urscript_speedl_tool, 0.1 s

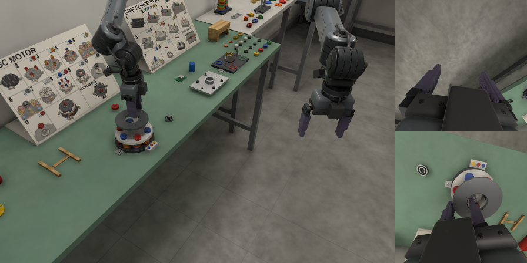R -198 681 898, 0 100 0, -19 0 -98, 37. L 354 570 675, 0 100 0, -100 0 0, 94. Base. Camera 788, 2 65 76, 100 -3 0

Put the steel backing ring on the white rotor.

speedl(in_tool([0.001, -0.004, 0.013, 0.00, 0.00, 0.00]), a=5) # right
rq_move(180) # right
speedl(in_tool([0.000, 0.000, 0.000, 0.00, 0.00, 0.00]), a=5) # left
rq_move(0) # left
set_base([0.000, 0.000, 0.00])
